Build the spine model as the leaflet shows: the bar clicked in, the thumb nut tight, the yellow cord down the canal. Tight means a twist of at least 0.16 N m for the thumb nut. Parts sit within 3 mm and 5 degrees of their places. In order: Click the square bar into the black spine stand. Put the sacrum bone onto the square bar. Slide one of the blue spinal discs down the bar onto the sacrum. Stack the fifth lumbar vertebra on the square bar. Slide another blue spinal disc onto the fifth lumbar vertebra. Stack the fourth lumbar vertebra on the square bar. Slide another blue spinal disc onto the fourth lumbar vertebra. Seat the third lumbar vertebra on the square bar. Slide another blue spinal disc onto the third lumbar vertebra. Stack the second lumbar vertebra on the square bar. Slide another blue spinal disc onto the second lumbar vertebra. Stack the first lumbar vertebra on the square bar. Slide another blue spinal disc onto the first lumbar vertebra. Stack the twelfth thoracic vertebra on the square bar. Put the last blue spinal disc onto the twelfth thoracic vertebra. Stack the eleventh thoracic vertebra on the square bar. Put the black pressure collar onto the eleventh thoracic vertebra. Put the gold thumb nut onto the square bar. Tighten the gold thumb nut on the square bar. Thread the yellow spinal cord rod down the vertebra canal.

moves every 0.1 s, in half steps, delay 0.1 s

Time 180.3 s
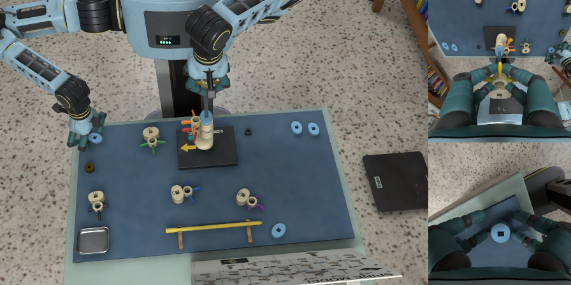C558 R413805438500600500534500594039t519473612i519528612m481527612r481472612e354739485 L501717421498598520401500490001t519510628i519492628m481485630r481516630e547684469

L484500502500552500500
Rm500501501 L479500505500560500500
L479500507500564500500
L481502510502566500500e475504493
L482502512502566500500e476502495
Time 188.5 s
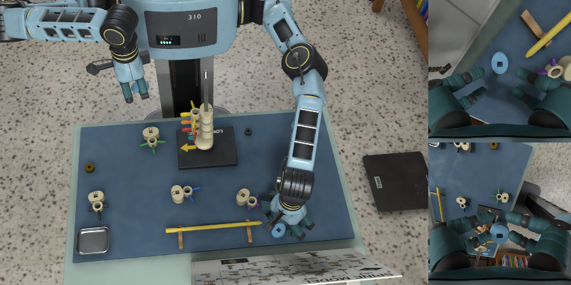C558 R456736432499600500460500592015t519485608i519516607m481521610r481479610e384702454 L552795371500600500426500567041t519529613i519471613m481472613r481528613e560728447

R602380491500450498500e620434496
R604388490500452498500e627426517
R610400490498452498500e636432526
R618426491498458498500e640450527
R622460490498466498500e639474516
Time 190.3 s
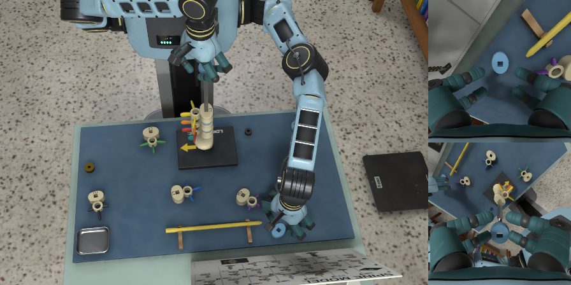C558 R497715427500600500422500563015t519485608i519516607m481521610r481479610e431687454 L552795371500600500426500567041t519529613i519471613m481472613r481528613e560728447

hold
hold
hold
R498504500500498498500
R498510498502498498500
R498518500
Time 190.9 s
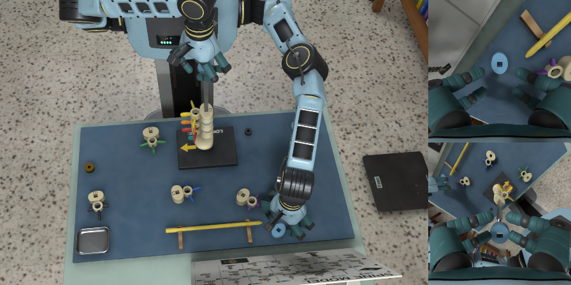C558 R497715427500600500422500563015t519485608i519516607m481521610r481479610e430687454 L551795371500600500426500567041t519529613i519471613m481472613r481528613e560728447

R498522500
R498528502
R498534502
R497534504
R497532504
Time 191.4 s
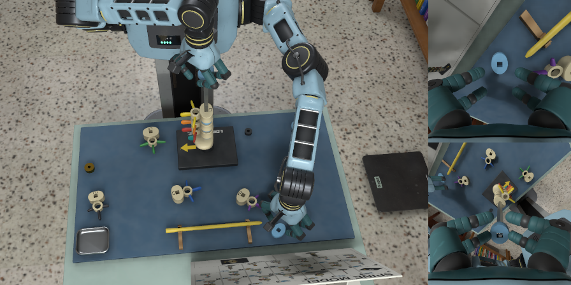C558 R497721427500600501422500562015t519485608i519516607m481521610r481479610e428688452 L551795371500600500426500567041t519529613i519471613m481472613r481528613e560728447

R497520504
Rt500501500m500494497r500506497
Ri500499500m500496499r500504499
R498504502500498500500
hold
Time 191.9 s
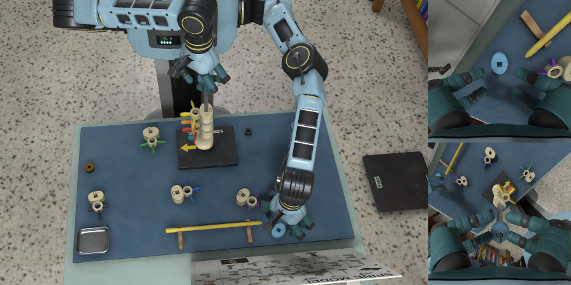C558 R497724427501600501422500563014t519485608i519515607m481519608r481481608e427689451 L551795371500600500426500567041t519529613i519471613m481472613r481528613e560728447

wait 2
Rt500499500i500501500m500497499r500503499
Rt500494502i500505502m500502501r500498501
Rt500489504i500510504m500507503r500493503
Rt500489503i500511504m500509503r500492503
Rt500492502m500509504r500491504
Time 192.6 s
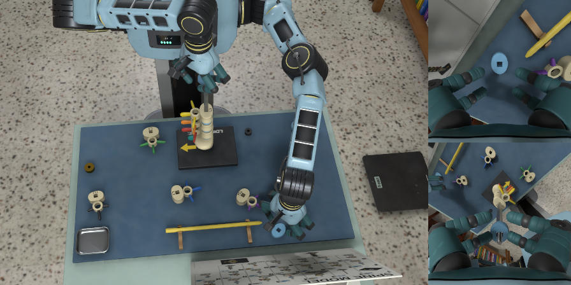C558 R497724427501600501421500562022t519481610i519519609m481520609r481480608e426689451 L551795371500600500426500567041t519529613i519471613m481472613r481528613e560728447

Rm500505501r500494502
Rr500498501
hold
Ri500501500
hold
R500498502493500505500
R499496504482500512500
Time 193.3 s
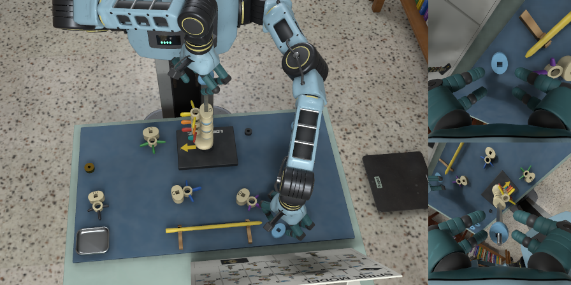C558 R497724427501600501421500562038t519473611i519527611m481527611r481473612e426689451 L551795371500600500426500567041t519529613i519471613m481472613r481528613e560728447

R499494504469502522500
R499492506457502533500
R499492504450502540500
R499492504446500543500
R499492504444500545500
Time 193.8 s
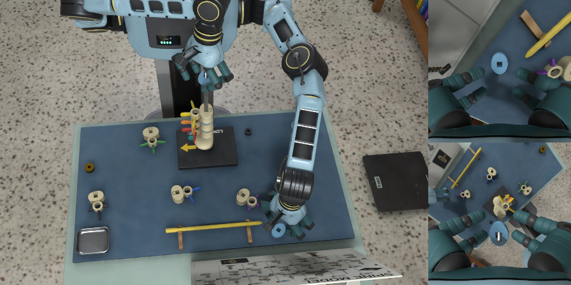C558 R496723427485597481422500563038t519473611i519527611m481527611r481473612e432685457 L551795371500600500426500567041t519529613i519471613m481472613r481528613e560728447

R499492504444500543500e558478562
R499492506444500543500e558482562
R499492506444500543500
R499492506446500541500
R499492504455500534500
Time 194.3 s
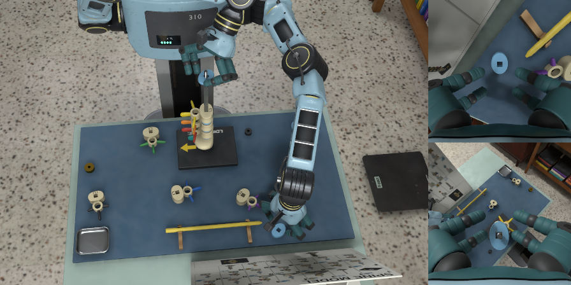C558 R496721426457573447422500563038t519473611i519527611m481527611r481473612e444681469 L551795371500600500426500567041t519529613i519471613m481472613r481528613e560728447

R497494504471500522500
hold
hold
hold
hold
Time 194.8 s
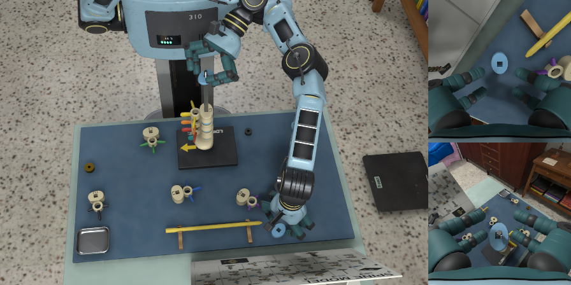C558 R496720426447554434422500563038t519473611i519527611m481527611r481473612e450680474 L551795371500600500426500567041t519529613i519471613m481472613r481528613e560728447

hold
Rt500503498i500497498m500497498r500503498
R498500502
Rt500503498m500497498r500503498
Rt500503499i500497499m500496499r500503499
Rt500504499i500496499m500496499r500503499
Rt500504500i500496500m500496500r500500499
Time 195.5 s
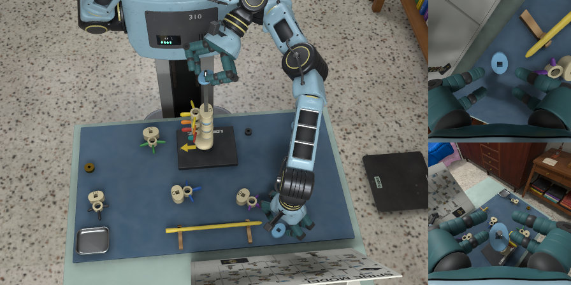C558 R496720426447554434422500563032t519476609i519524609m481524609r481475610e450680474 L551795371500600500426500567041t519529613i519471613m481472613r481528613e560728447

Rt500501499i500498499m500498499r500502499
Rt500501498i500497497m500496497r500504497
Rt500502498i500496497m500494496r500507497
hold
Rt500504499i500496499m500493497r500507497
